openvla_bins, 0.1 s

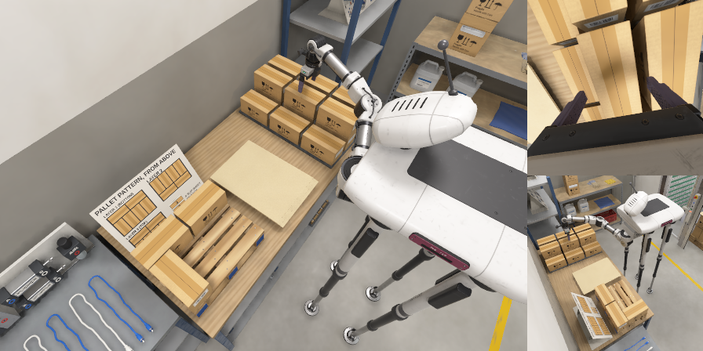R 218 -459 1477, -6 51 86, 64 -64 42, 107. Base. Camera 2081, 0 -56 -83

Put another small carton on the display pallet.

128 132 135 128 128 128 248 128 128 128
